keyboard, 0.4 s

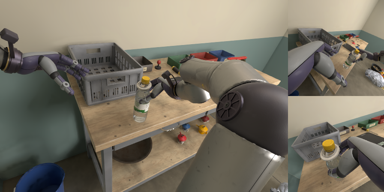R 45 390 551, -71 70 10, 13 -1 99, 54, tips 16 10 137, 25 80 138, 6 82 138, -14 76 134. L -179 280 440, 79 62 -2, -3 1 -100, 104, tips 17 9 137, 28 -111 139, 5 -112 138, -17 -112 134. Camera 535, 7 58 81, 99 -11 0

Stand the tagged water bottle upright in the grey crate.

R> a1 r14 i1 x15 L> x1
